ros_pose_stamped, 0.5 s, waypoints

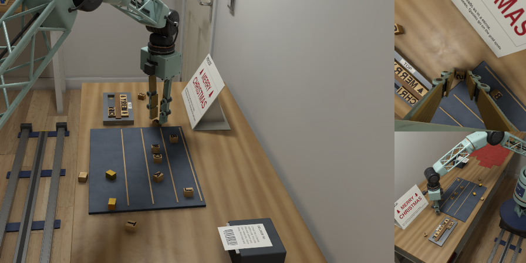R 1005 91 47, -1 0 -100, -19 -98 0, 37. Base. Camera -185 -690 820, 77 40 -51, 50 -86 7
pose: {position: {x: 1.0051, y: 0.0910, z: 0.0471}, orientation: {x: -0.995, y: 0.095, z: 0.003, w: 0.001}}
gripper: {position: 0.0365}
base: {forward: 0.0000, left: 0.0000, turn_left: 0.000}

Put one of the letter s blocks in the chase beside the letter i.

pose: {position: {x: 1.0058, y: 0.0906, z: 0.0379}, orientation: {x: -0.995, y: 0.095, z: -0.001, w: 0.000}}
gripper: {position: 0.0189}
base: {forward: 0.0001, left: 0.0001, turn_left: 0.000}
